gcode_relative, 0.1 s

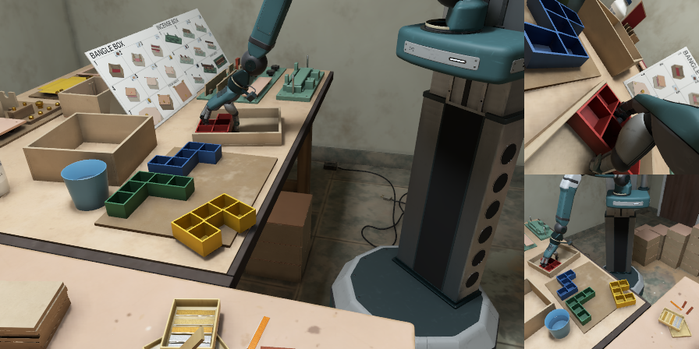R 487 -441 31, -12 -15 -98, 85 -53 -2, 71, tips 15 4 124, 21 89 126, 4 89 125. Base. Camera 982 706 555, -42 -76 -49, -87 50 -3

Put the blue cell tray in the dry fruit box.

G91 G1 X0.0 Y0.0 Z6.4 A0.0 B0.0 C0.0 S67.4
